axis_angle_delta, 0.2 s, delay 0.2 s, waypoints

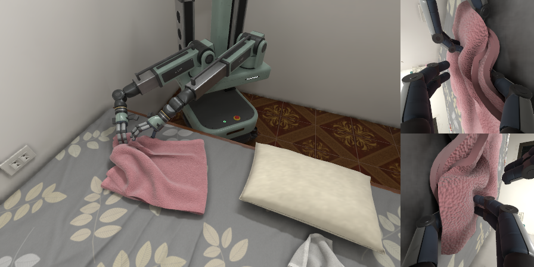R 342 -696 36, 86 -15 -48, 47 -8 88, 20, tips 0 -19 146, 12 19 147, -12 18 147. L 376 -625 59, 21 -86 -46, -11 45 -89, 64, tips 0 42 146, 12 -39 147, -12 -40 147. Camera 1068 -612 775, -63 28 -73, 39 92 1

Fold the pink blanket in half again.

right position: 0.3 -0.1 0.4; rotation: 0.72 0.69 0.04 0.3; gripper: 3.6; thumb: 0.0 -0.9 -0.1; index: 0.0 0.8 0.0; middle: 0.0 0.8 0.0
left position: 0.0 0.0 0.0; rotation: -0.99 -0.11 -0.03 0.7; gripper: 7.3; thumb: 0.0 0.4 0.0; index: 0.0 -0.5 0.0; middle: 0.0 -0.4 0.0
